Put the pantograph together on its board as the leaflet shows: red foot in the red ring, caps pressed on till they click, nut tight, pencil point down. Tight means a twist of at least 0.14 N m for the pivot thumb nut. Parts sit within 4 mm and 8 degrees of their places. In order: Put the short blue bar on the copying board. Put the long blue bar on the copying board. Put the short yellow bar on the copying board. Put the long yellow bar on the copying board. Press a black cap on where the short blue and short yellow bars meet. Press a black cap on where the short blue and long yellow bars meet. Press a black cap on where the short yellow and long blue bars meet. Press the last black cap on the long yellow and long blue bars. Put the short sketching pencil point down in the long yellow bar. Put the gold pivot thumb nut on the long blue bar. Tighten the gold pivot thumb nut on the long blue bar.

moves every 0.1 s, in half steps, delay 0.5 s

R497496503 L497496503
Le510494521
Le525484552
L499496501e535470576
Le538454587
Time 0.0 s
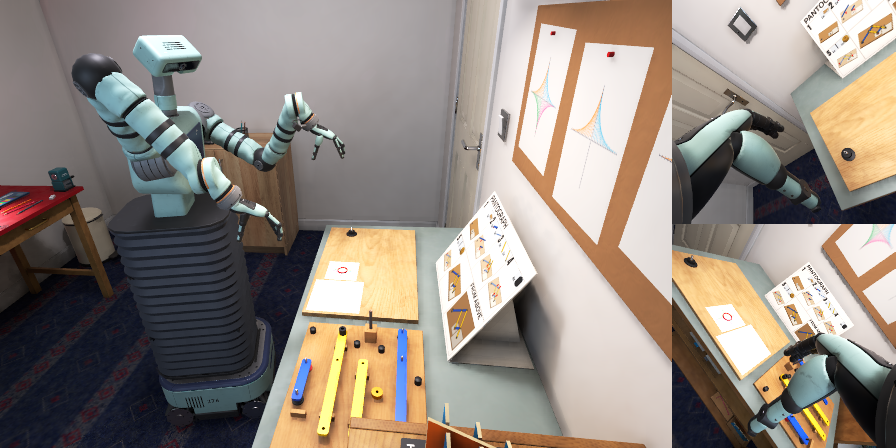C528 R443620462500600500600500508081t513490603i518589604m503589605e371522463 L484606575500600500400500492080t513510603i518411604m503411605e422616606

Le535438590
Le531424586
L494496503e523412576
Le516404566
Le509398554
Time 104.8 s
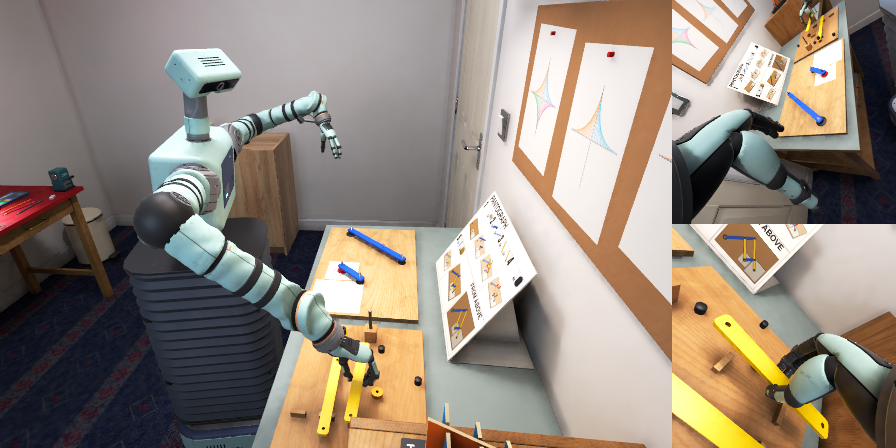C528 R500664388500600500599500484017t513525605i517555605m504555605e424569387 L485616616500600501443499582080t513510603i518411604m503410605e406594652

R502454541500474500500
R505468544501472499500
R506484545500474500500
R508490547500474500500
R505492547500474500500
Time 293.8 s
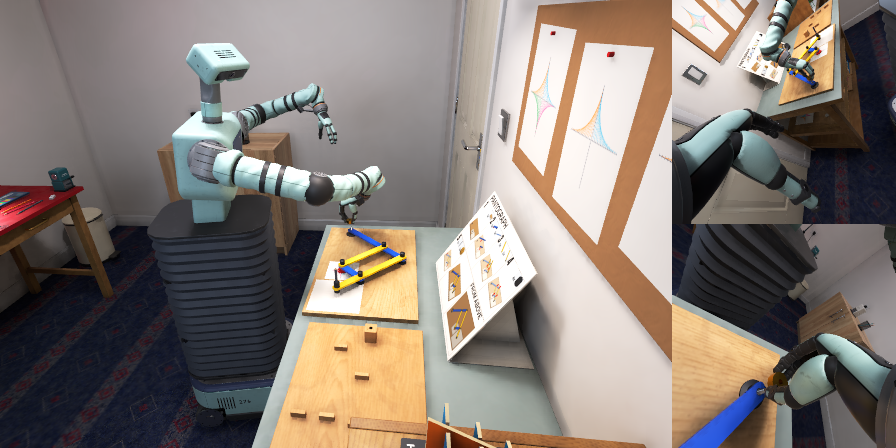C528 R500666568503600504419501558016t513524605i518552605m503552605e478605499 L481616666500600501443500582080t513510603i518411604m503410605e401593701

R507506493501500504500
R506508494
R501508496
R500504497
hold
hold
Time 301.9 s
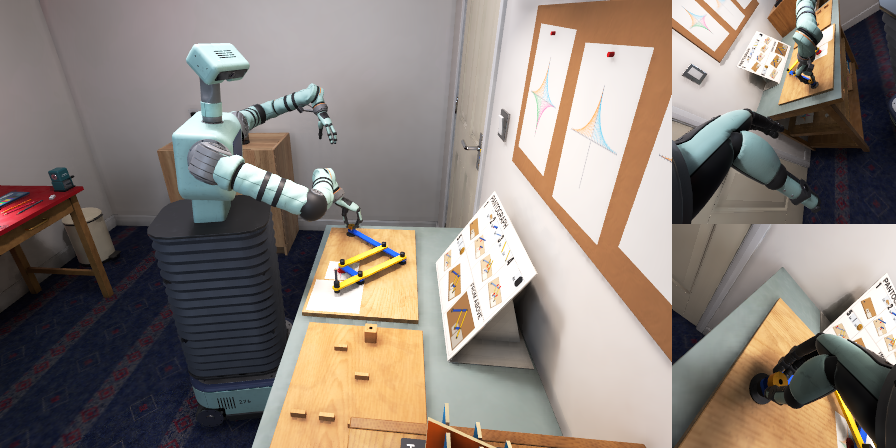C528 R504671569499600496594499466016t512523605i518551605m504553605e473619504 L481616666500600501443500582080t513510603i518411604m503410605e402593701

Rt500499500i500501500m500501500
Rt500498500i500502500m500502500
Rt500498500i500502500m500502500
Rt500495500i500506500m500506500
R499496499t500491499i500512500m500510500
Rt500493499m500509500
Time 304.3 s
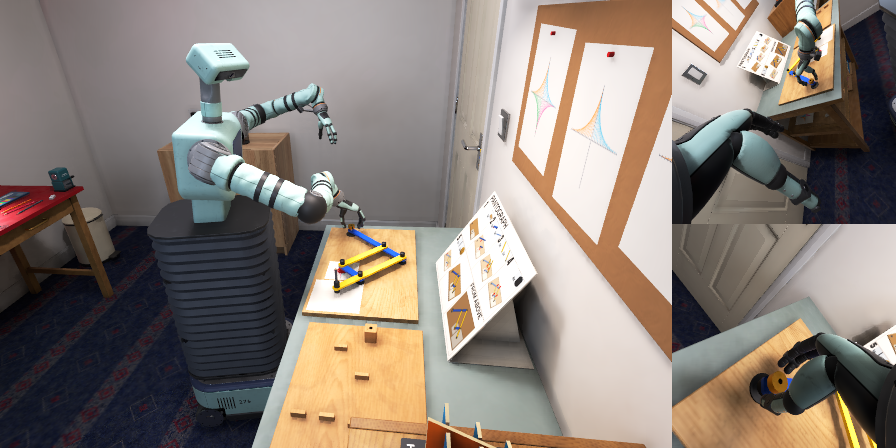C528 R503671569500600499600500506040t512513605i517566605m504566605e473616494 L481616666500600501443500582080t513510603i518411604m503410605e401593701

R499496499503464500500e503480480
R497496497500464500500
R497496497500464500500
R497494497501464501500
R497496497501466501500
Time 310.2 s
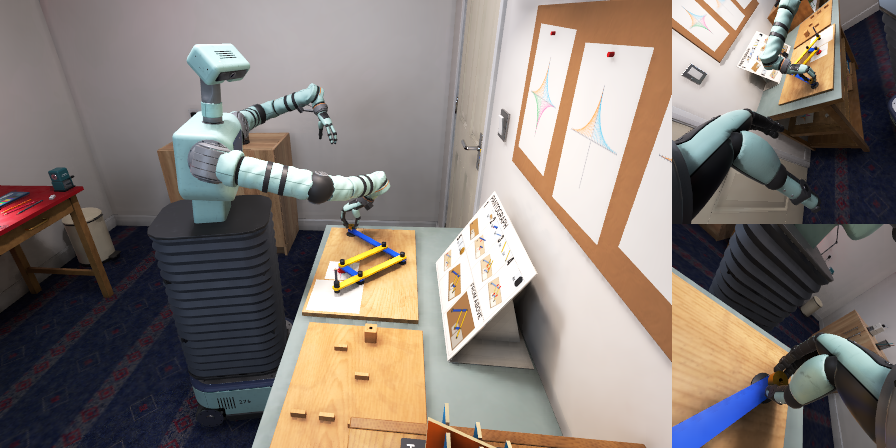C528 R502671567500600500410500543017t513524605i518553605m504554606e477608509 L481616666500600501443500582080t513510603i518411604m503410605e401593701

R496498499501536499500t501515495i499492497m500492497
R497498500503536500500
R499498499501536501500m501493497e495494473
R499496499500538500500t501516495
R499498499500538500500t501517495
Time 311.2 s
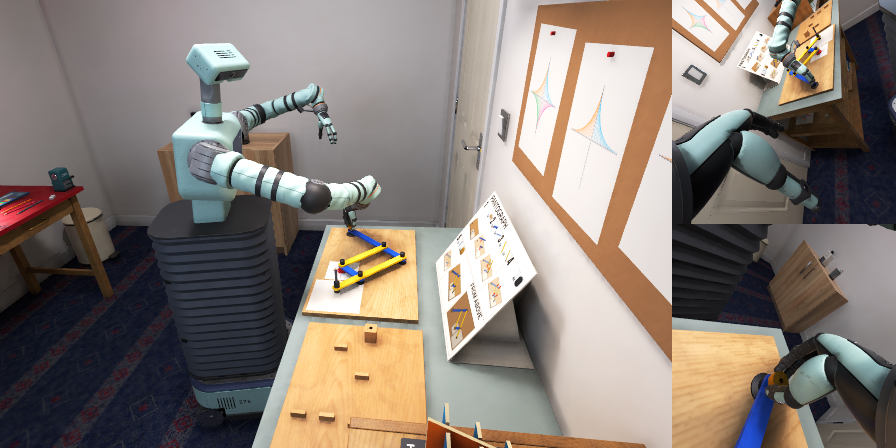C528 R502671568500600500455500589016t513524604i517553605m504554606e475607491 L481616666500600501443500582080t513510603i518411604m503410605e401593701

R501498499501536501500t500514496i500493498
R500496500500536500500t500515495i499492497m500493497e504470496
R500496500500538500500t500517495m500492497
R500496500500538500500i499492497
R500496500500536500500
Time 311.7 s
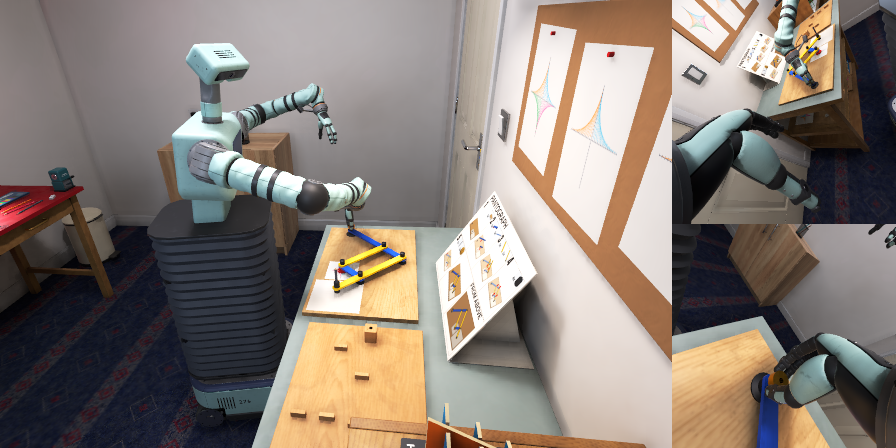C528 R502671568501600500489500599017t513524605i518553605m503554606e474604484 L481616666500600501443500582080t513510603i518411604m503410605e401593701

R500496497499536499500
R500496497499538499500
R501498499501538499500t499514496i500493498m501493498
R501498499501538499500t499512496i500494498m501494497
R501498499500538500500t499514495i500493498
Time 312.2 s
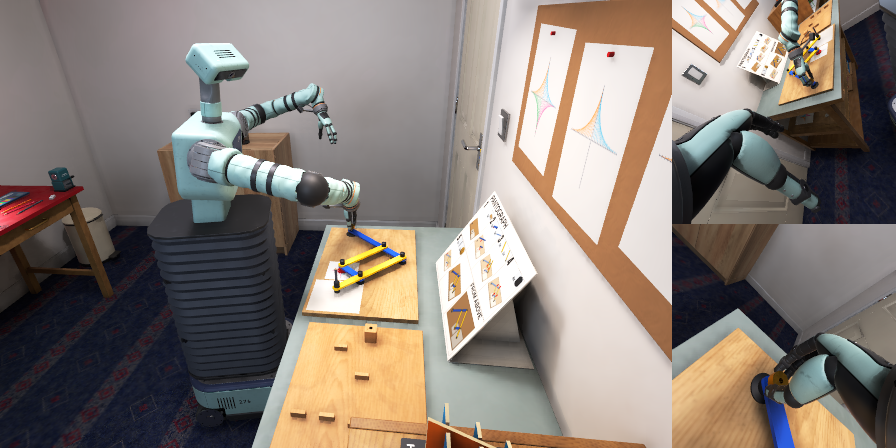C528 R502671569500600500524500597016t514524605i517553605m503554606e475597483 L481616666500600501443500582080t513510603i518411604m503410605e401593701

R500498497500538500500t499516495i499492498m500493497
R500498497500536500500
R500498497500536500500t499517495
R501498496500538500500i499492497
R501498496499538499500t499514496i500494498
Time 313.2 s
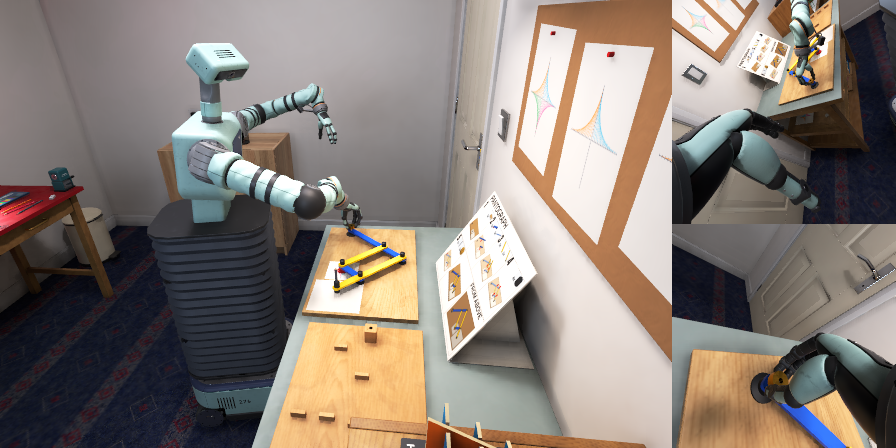C528 R502671569499600500582500557016t513524605i518553605m503554605e473608483 L481616666500600501443500582080t513510603i518411604m503410605e402593701

R503498497500536500500
R501498496500538500500
R501498496499538499500e503508531
R501498496499536499500
R500498494500536500500
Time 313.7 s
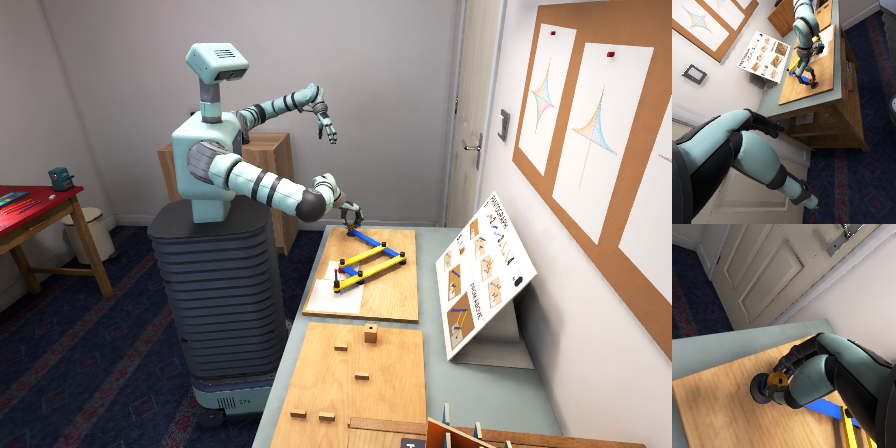C528 R503671569500600500597500525016t513524605i518552604m503553605e473613489 L481616666500600501443500582080t513510603i518411604m503410605e402593701

R500498494499538501500
R500498497499538501500
R499498496500536500500
R499498496499528499500
hold
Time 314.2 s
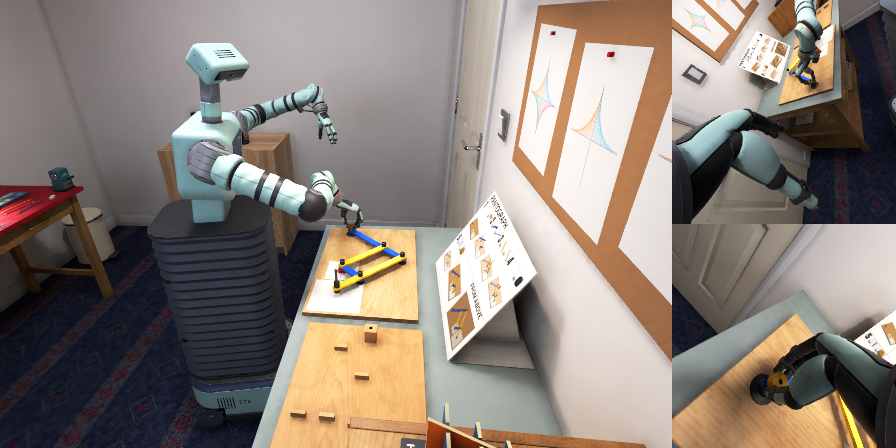C528 R503671569500600500600500490016t513523605i518551604m503553605e473616496 L481616666500600501443500582080t513510603i518411604m503410605e402593701

R499498496499504501500
hold
hold
Rt500509498i499497499m500497499
Rt500501500i500500501m500499500
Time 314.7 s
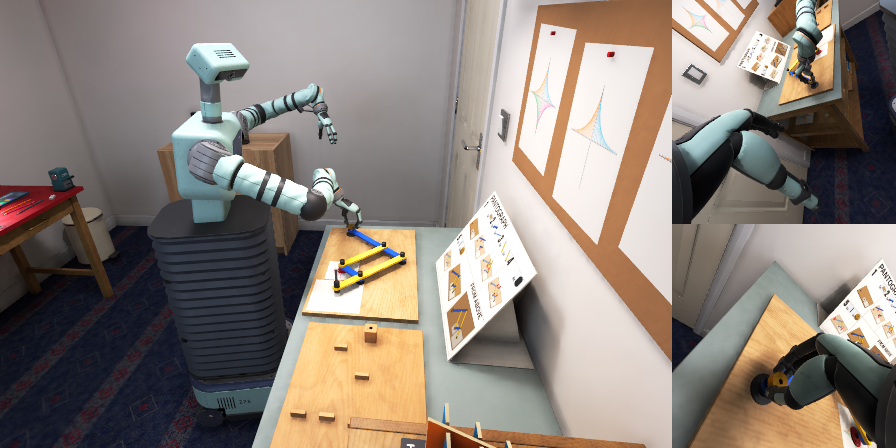C528 R504672569500600500591500458016t512523605i518551604m503553605e472619504 L481616666500600501443500582080t513510603i518411604m503410605e402593701

Rt500499500i500501500m500501500
Rt500499500i500502500m500502500
Rt500499500i500503500m500503500
Rt500498500i500503500m500503500
Rt500493499i500509500m500509500
Rt500493499
Rt500496500i500507501
Rt500499500
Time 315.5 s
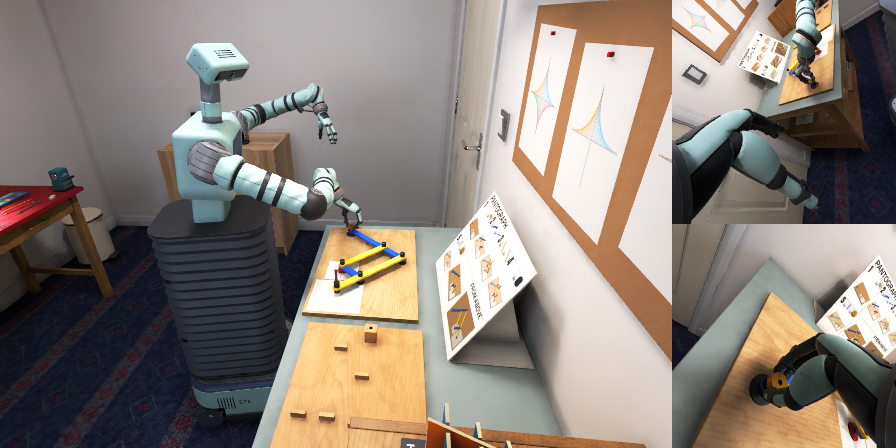C528 R504672568500600499590500456021t513520605i518553605m503554605e472619505 L481616666500600501443500582080t513510603i518411604m503410605e402593701

hold
Rt500501500
hold
hold
R497494497501484499500
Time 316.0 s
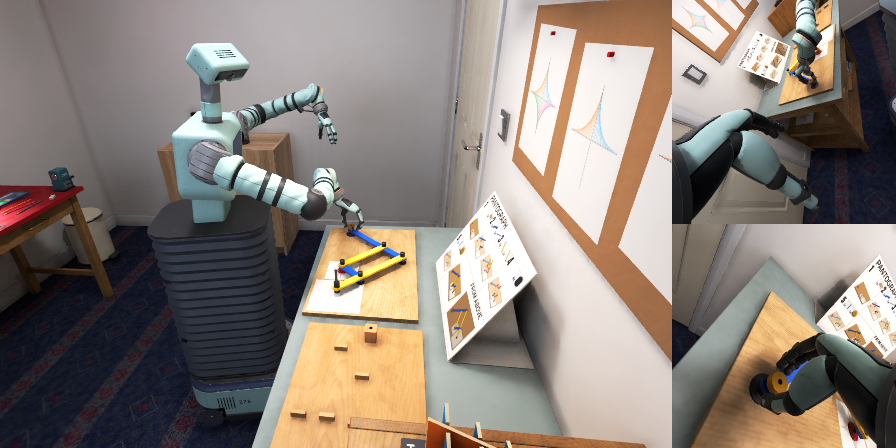C528 R504672568500600499590500457037t513514604i518564606m503564605e473619505 L481616666500600501443500582080t513510603i518411604m503410605e401593701

R496492499501468499500
R497494497500462500500
R499498499500462500500
R499498499500464500500e504484473
R497496500500464500500
R497496500501464501500
R497498497501464501500
R499498496500462500500
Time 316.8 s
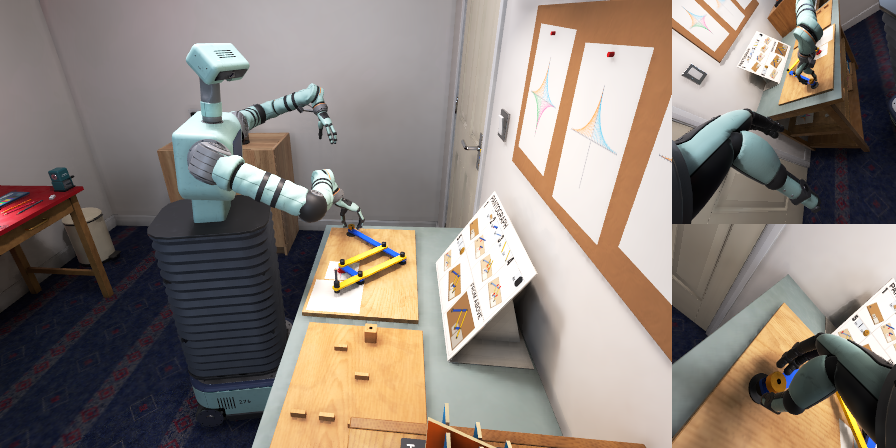C528 R504671569500600499598500479037t513514604i518564606m503564605e473618500 L481616666500600501443500582080t513510603i518411604m503410605e401593701

R497498497500462500500
R497496500501464501500
R497496500503464500500
R499496499501464499500
R499496496500464500500
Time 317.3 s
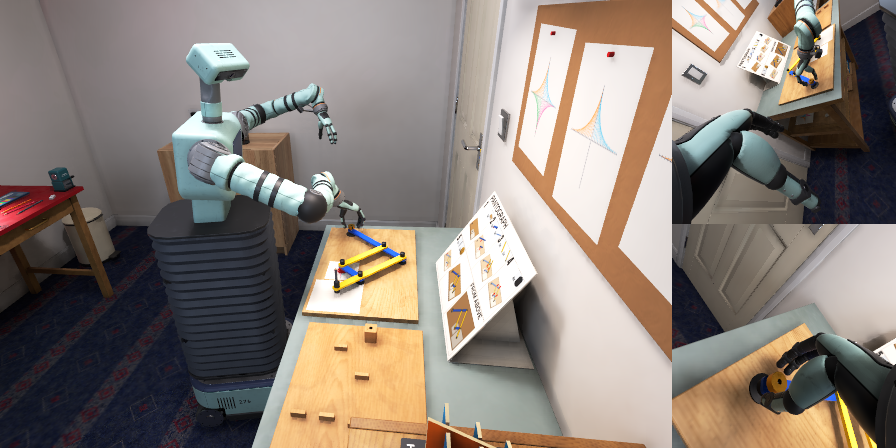C528 R503671569500600499599500514037t513514604i518564606m503564605e473615492 L481616666500600501443500582080t513510603i518411604m503410605e401593701

R499496496501462501500e504474482
R497496497501462501500
R500496497500464500500
R500498497500464500500
R497498497501464501500
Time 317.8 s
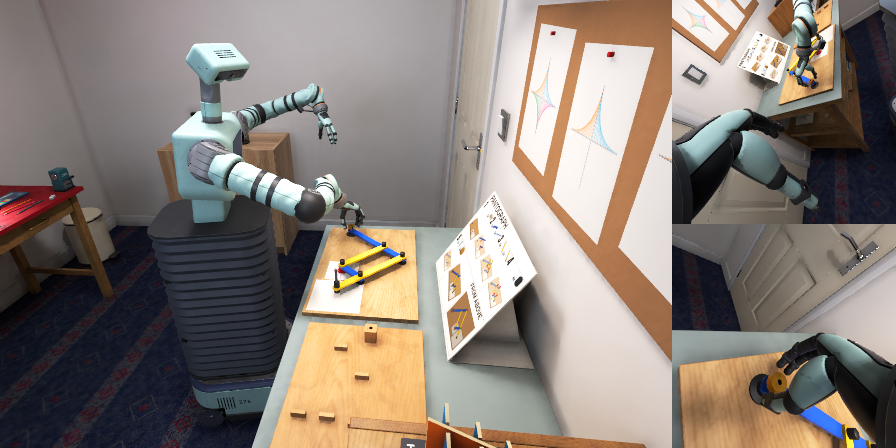C528 R503671569501600499588500547037t513514604i518564606m503564605e472612486 L481616666500600501443500582080t513510603i518411604m503410605e401593701

R496498499501464501500
R497496497500464500500
R497498497500462500500
R497496497500462500500
R497496497500464500500
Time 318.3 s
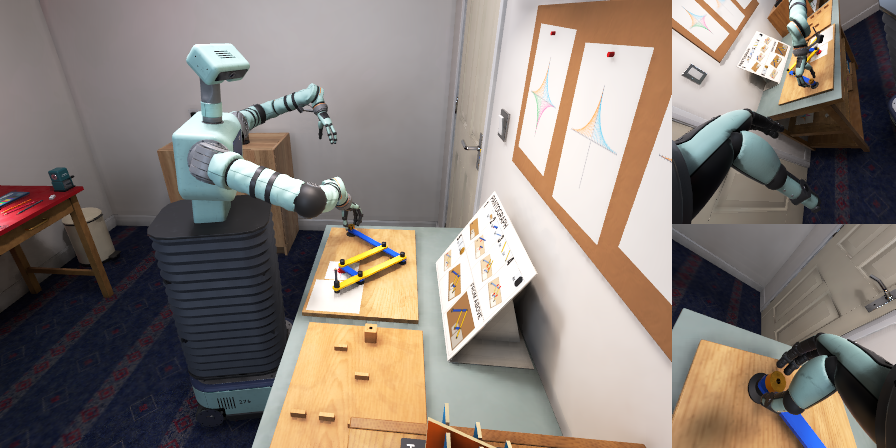C528 R503671569501600499566500575037t513514604i518564606m503564605e473605481 L481616666500600501443500582080t513510603i518411604m503410605e401593701

R497496497500464500500
R497496497500462500500
R497498497500462500500
R494498497500462500500
R494498497500462500500
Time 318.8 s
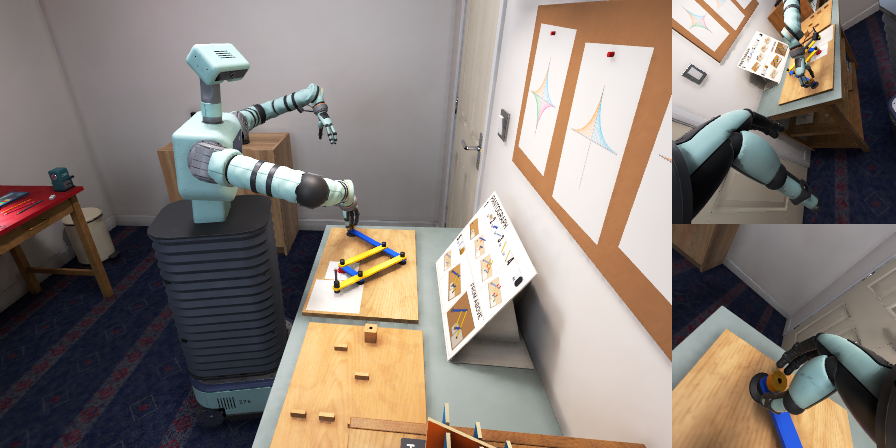C528 R502671569501600500536500593037t513514604i518564606m503564605e475599482 L481616666500600501443500582080t513510603i518411604m503410605e401593701

R497498497500462500500
R499498499500462500500
R499496499500464500500
R499496499500464500500
R500498497500464500500
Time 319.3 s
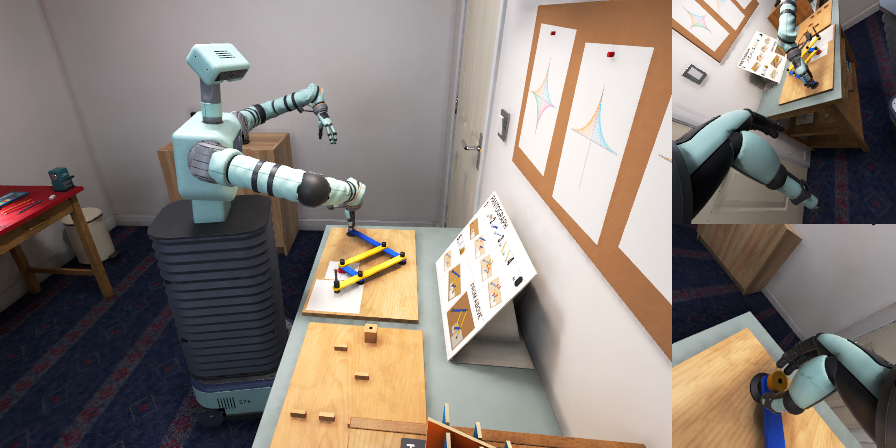C528 R502671568501600500501500600037t513514604i518564606m503564605e475599483 L481616666500600501443500582080t513510603i518411604m503410605e401593701

R497498497500464500500
R497498497500464500500
R500498497500462500500
R500498497500462500500
R499496496500464500500
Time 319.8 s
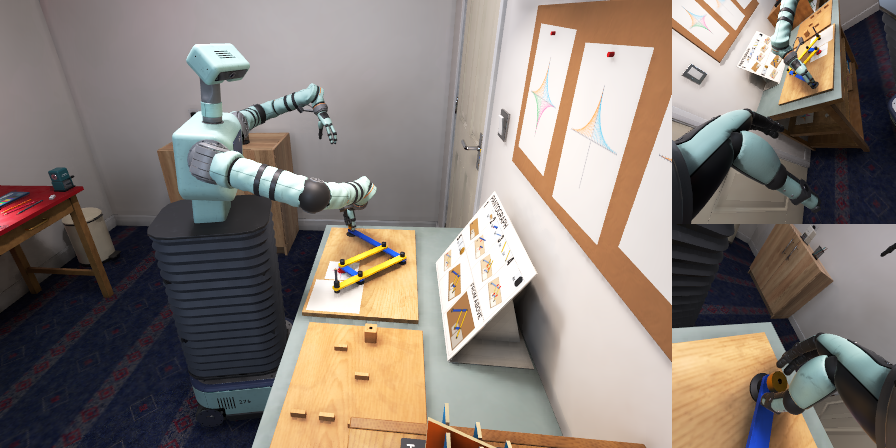C528 R502671568500600500462500593037t513515604i518564606m503564605e476606489 L481616666500600501443500582080t513510603i518411604m503410605e401593701

R497496497499464499500
R499496499499464499500
R499496499500464500500e505494547
R499496499500464500500
R499496499499466499500e498510542
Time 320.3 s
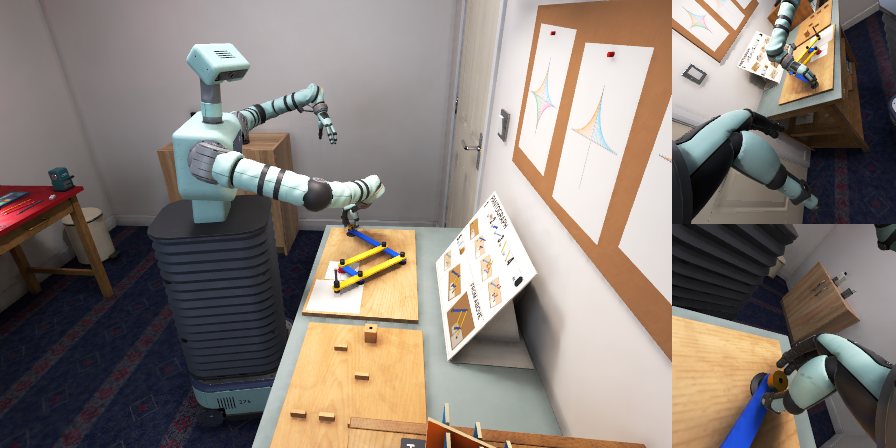C528 R502671568500600501435499576037t513515604i518564606m503564605e476608496 L481616666500600501443500582080t513510603i518411604m503410605e401593701

R497498497499478499500
hold
hold
hold
Rt500505500i500494500m500495500
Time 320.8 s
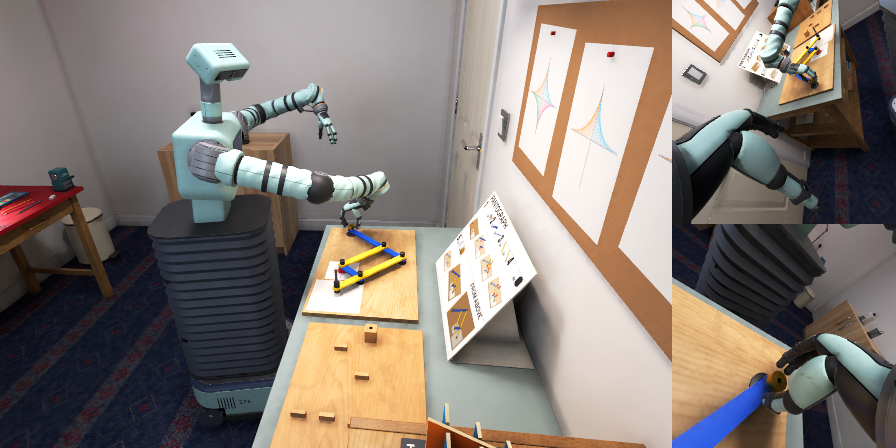C528 R502671567500600501413499549037t513515604i518564606m503564605e477607506 L481616666500600501443500582080t513510603i518411604m503410605e401593701

hold
Rt500505500i500494500m500495500
Rt500504500i500494500m500494500
Rt500504500i500494500m500494500
Rt500504500i500493500m500494500
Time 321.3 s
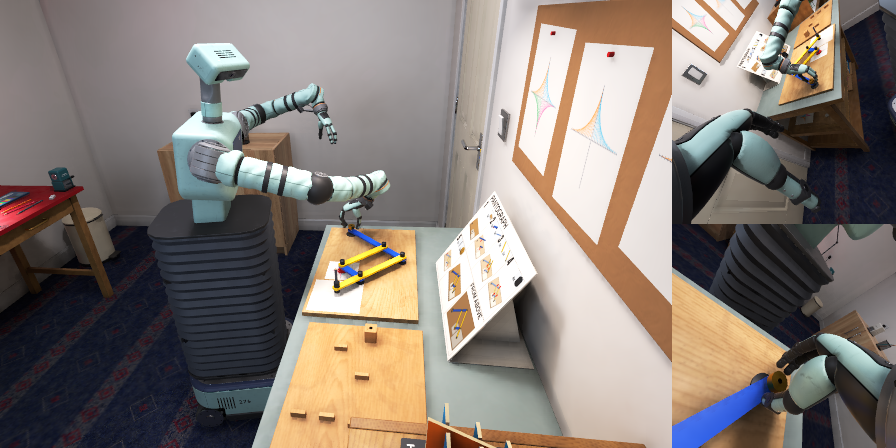C528 R502671567500600500410500543036t513515604i518563606m503564605e477608509 L481616666500600501443500582080t513510603i518411604m503410605e401593701

Rt500505500i499498500m500494500
Rt500501500i499497499m500498499
R500498497t500507498i499493497m501497498
Rt501513496i500489496m501495497
Rt501516495i499487496m501494497
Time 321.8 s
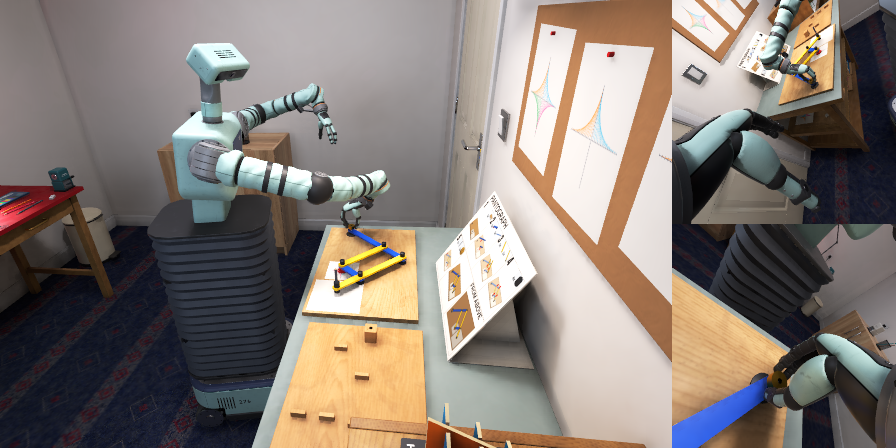C528 R502671567500600500410500543020t513522605i518554606m503555606e477608509 L481616666500600501443500582080t513510603i518411604m503410605e401593701

Ri499488496
Rm500493498
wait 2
R499498499500516500500
R499498499500532500500
R499498499500538500500
R499498499500538500500
R499498499501538499500
R499498499501538499500
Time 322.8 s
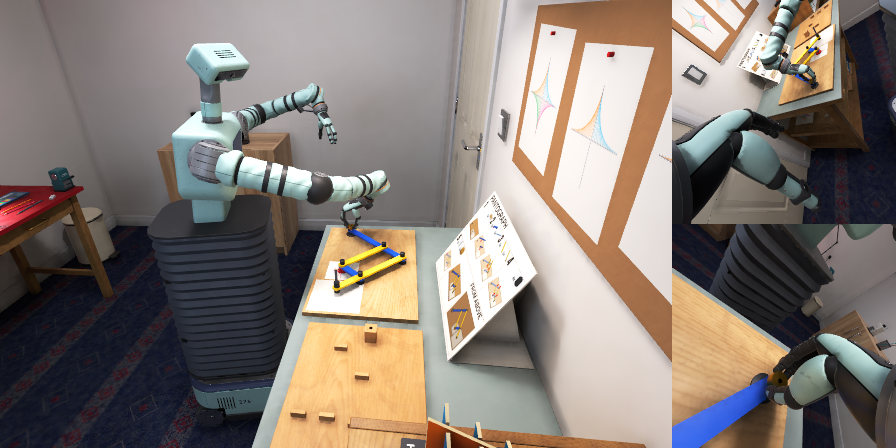C528 R502671567500600500412500547016t513524604i518552606m503554606e477609508 L481616666500600501443500582080t513510603i518411604m503410605e401593701

R499498499501538501500
R499498499501538501500
R499498499500538500500
R499498499500538500500e495492470
R499498499501538499500
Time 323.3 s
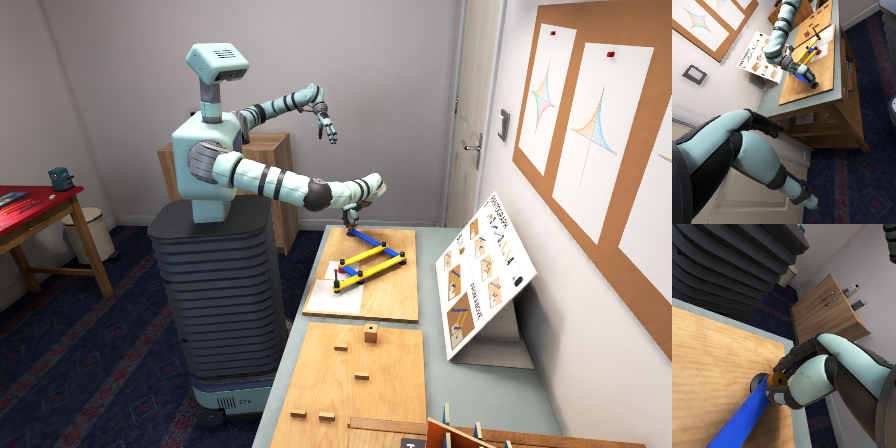C528 R502671568501600500431501573016t513524604i518552606m503554606e476609499 L481616666500600501443500582080t513510603i518411604m503410605e401593701

R499498499501538499500
R499498499501538501500
R499498499501536501500
R500498497500536500500
R500498497500538500500
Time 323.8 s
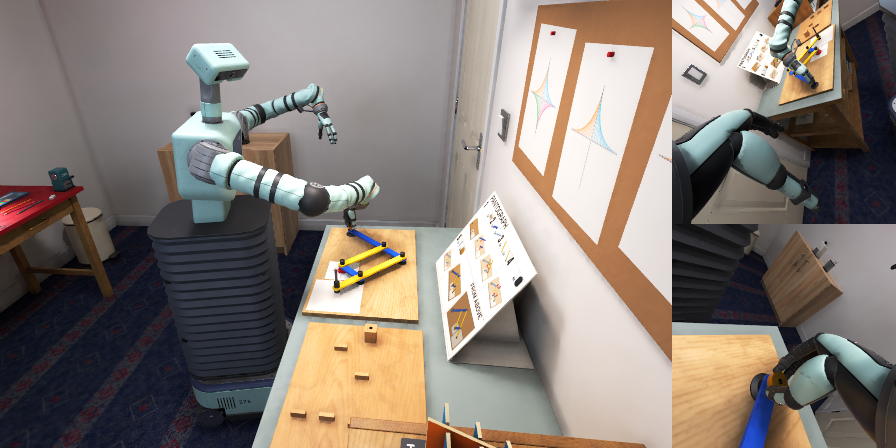C528 R502671568501600500465500593016t513524604i518552605m503554606e474608488 L481616666500600500443500582080t513510603i518411604m503410605e401593701

R500498497500538500500
R500498497500536500500e504476493
R500498497500536500500
R500498497500538500500
R500500497500538500500
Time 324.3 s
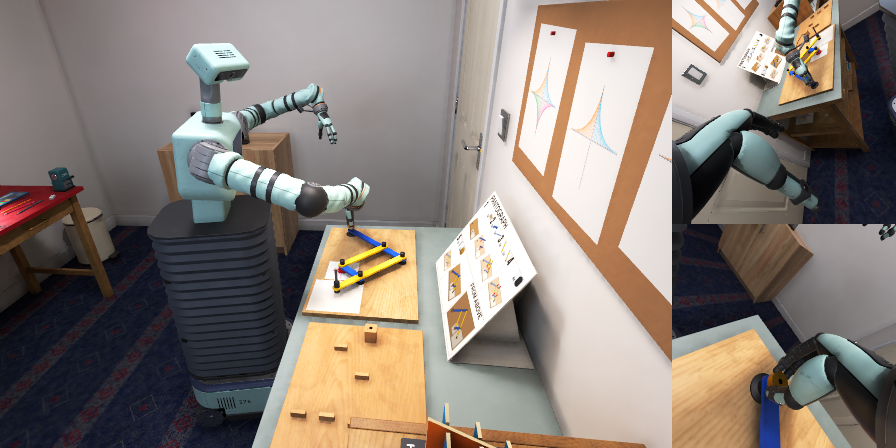C528 R502671568500600500496500600016t513524604i518551605m503554606e474606484 L481616666500600501443500582080t513510603i518411604m503410605e402593701

R501500499500538500500
R500500497499538499500
R500500497500536497500
R500500497501536499500
R500498497500538500500
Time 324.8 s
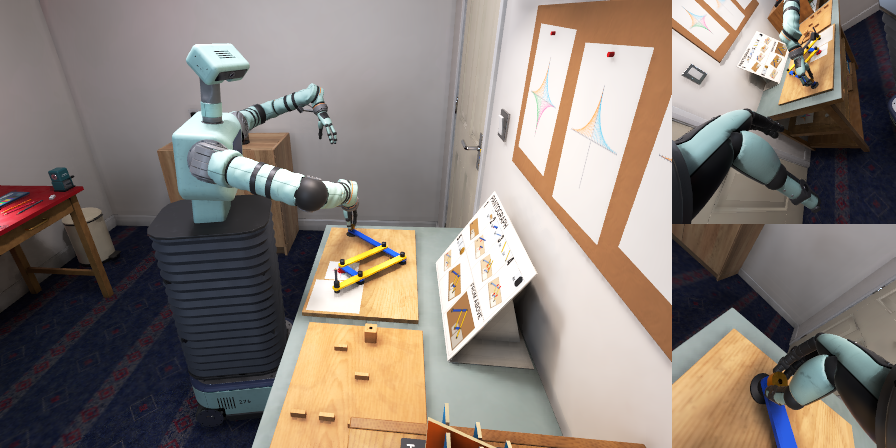C528 R502671569500600500531500595016t513524604i518551605m503553606e474601481 L481616666500600501443500582080t513510603i518411604m503410605e402593701

R500498497500538500500
R500498497499538499500
R500498497499536499500
R501498496500536500500
R501498496500538500500
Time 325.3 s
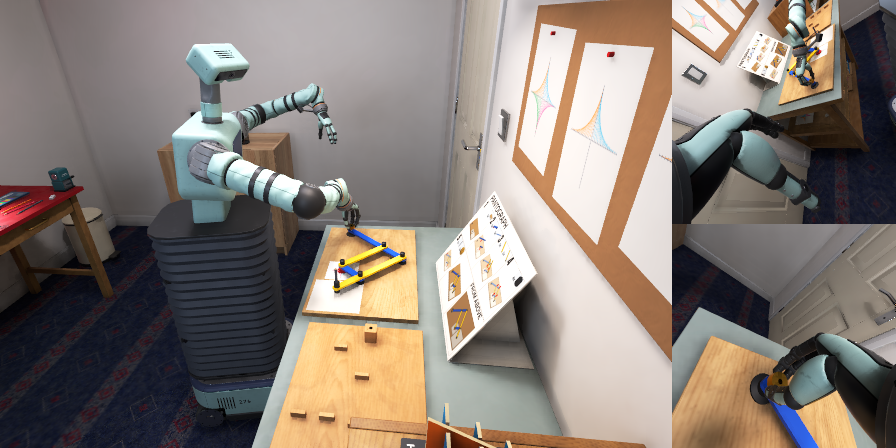C528 R502671569500600500562500578016t513524604i518551605m503553606e473606480 L481616666500600501443500582080t513510603i518411604m503410605e402593701

R501498496500538500500
R500498497500536500500
R501498496499536499500
R500498497499538499500
R499498496500538500500t499515495i499490497m500495497
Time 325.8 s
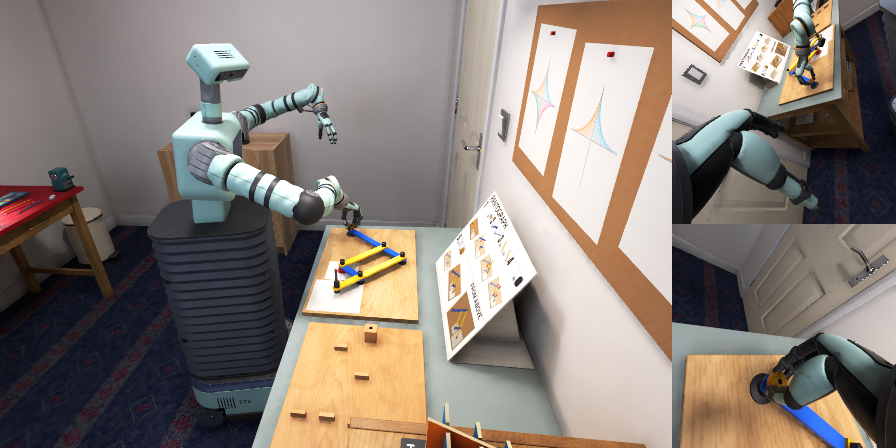C528 R503671569500600500586500551016t514523604i518551605m503553606e472612483 L481616666500600501443500582080t513510603i518411604m503410605e402593701

R499498496500536500500
R500498497500536500500e503508531
R499498496500536500500
R499498496499536499500
R499498496497538500500
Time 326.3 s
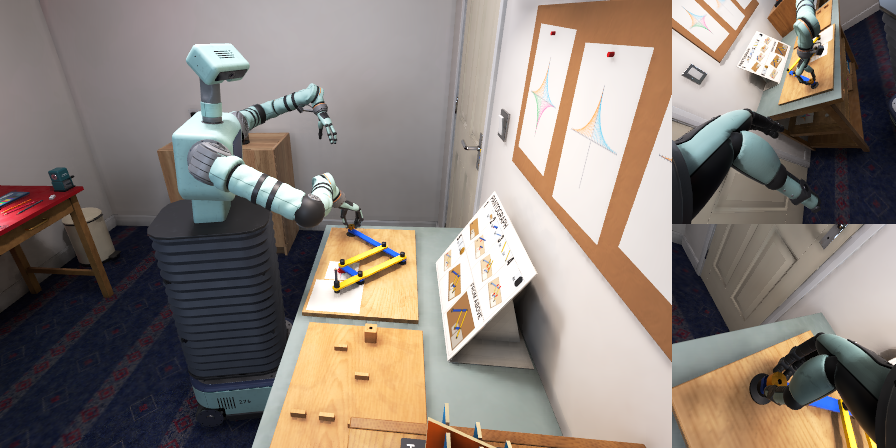C528 R503671569500600500598500518016t514523604i518551605m503553605e471617489 L481616666500600501443500582080t513510603i518411604m503410605e402593701

R500498494499538501500
R500498494500536500500
R499498496500534500500
R499498496500520500500
R499498496500506500500
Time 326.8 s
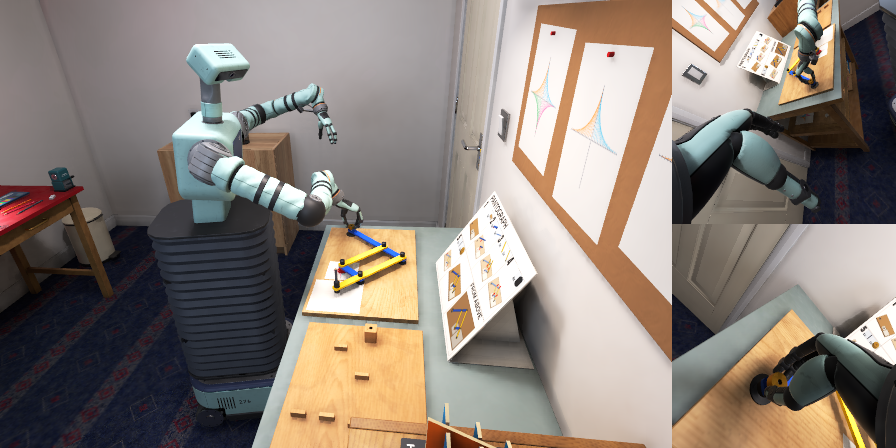C528 R504671569500600500599500483016t513523604i518551606m503553605e471620497 L481616666500600501443500582080t513510603i518411604m503410605e402593701

hold
hold
Rt499508498i500496498m500498499
Rt500499500i500499500m500499500
Ri500501500m500501500
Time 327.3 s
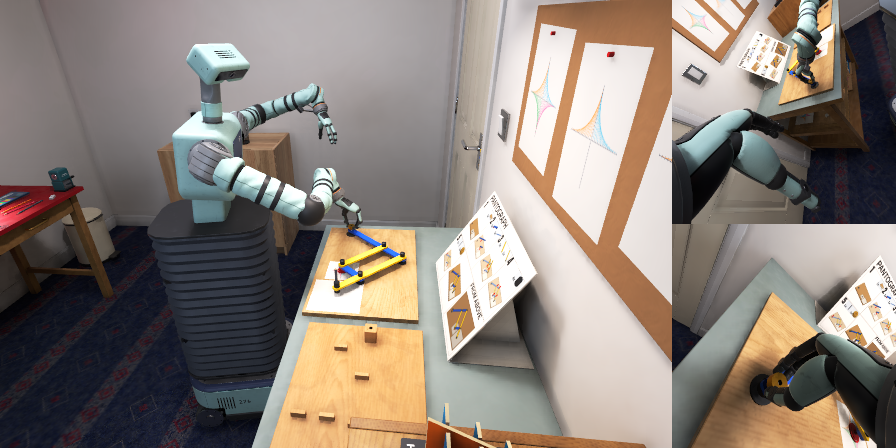C528 R504671569500600500590500457016t513522604i518550605m503552605e470624504 L481616666500600501443500582080t513510603i518411604m503410605e402593701

Rt500499500i500502500m500502500
Rt500499500i500503500m500503500
Rt500498500i500503500m500503500
Rt499492500i500512500m500509500
hold
Rt500496500m500506501
Rt500501500
Rm500501500
hold
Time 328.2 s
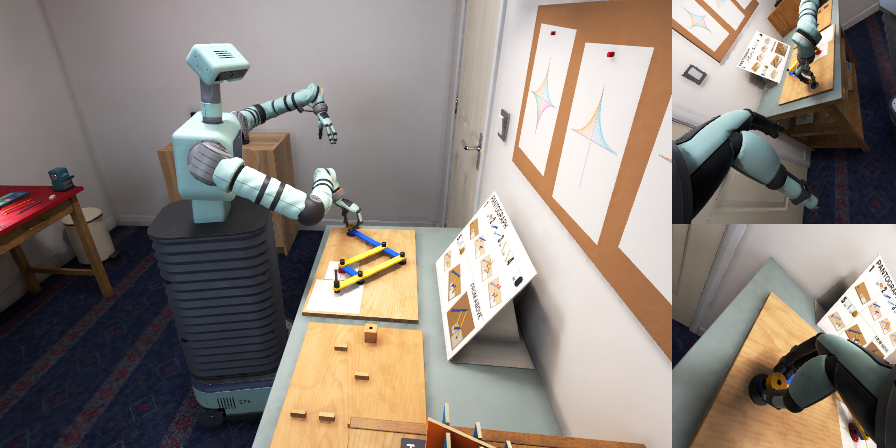C528 R504672568500600500590500457024t513518604i518554605m503556605e470624504 L481616666500600501443500582080t513510603i518411604m503410605e402593701

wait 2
R496496499500484500500
R496496499500468500500
R497496497500464500500
R499496499500464500500e505482472
R499498499500464500500
R499498499500464500500
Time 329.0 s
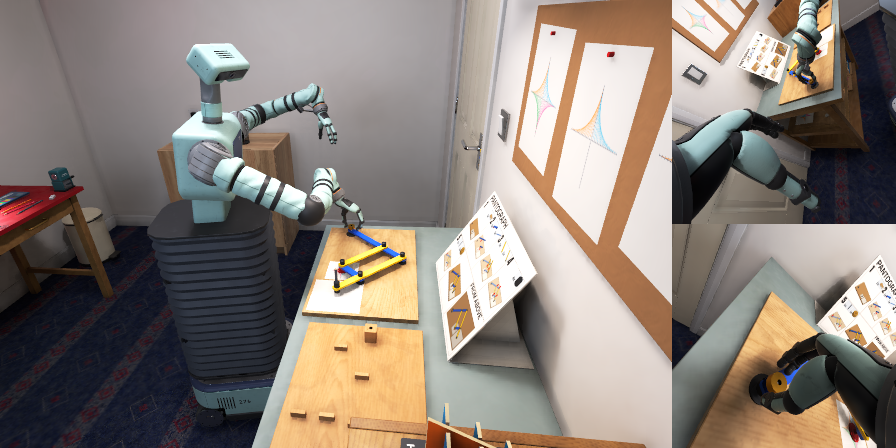C528 R504672568500600500590500457037t513515604i518564605m503564605e470624504 L481616666500600501443500582080t513510603i518411604m503410605e402593701

R499498499501462501500
R497496497503462500500
R497496497501464499500
R499496499500464500500
R499496499501464501500
